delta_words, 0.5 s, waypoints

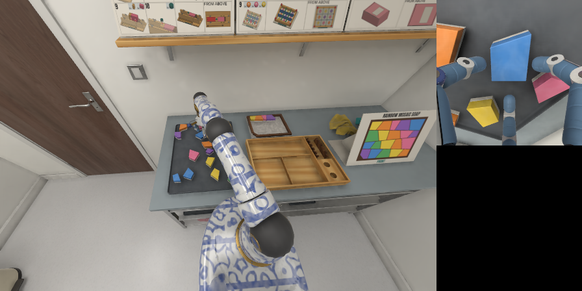R -94 707 653, 0 100 0, -15 0 99, 66, tips 0 -41 143, 35 20 143, -35 21 143. Base. Camera 744, 0 79 61, 100 0 0

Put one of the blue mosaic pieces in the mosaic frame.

R left 1 down 11 away 1 tipaway 0 close 1i500500500m500500500
